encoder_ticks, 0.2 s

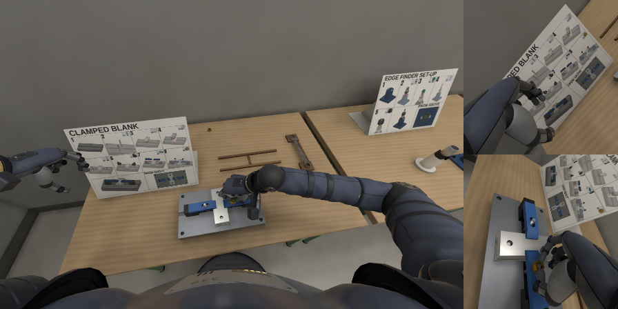R joints 45 38 -80 121 45 -56 13, 355 -10 85, -4 -2 -100, 37 93 -3, 4, tips 15 33 107, 21 60 109, 6 44 72, -10 41 64, -22 40 58. L joints 99 116 -99 132 82 -56 8, 351 430 273, 0 0 -100, -98 18 0, 49, tips 15 -15 124, 24 -78 125, 6 -79 125, -10 -40 66, -21 -39 60. Torso joints 838. Base. Camera 124 -1 680, 59 -1 -80, -1 -100 0
2562,2478,1135,3421,2558,1408,2197,4,15,33,107,21,60,109,6,44,72,-10,41,64,-22,40,58,3179,3363,926,3546,2987,1415,2134,49,15,-15,124,24,-78,125,6,-79,125,-10,-40,66,-21,-39,60,838,0,0,2048

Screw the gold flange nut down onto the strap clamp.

2561,2478,1135,3421,2557,1408,2197,0,20,38,104,19,54,106,6,44,71,-10,41,64,-21,40,58,3179,3363,926,3546,2987,1415,2134,49,15,-15,124,23,-78,125,6,-78,125,-10,-41,66,-21,-39,60,838,0,0,2048
